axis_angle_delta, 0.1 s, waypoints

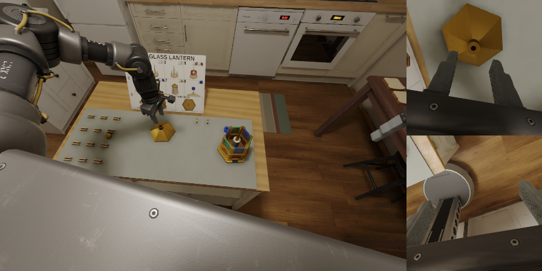R 403 -377 433, 0 0 -100, 0 -100 0, 110. L 509 336 145, 0 1 -100, -99 12 0, 42. Base. Head 15 59. Camera 115 18 755, 49 13 -86, 26 -97 0

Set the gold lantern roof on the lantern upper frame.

right position: 0.0 0.0 0.0
left position: 0.0 0.8 -2.7; rotation: -0.60 0.61 -0.52 0.3; gripper: 4.4
base: 0.0 0.0 0.0
head: -0.1 0.0
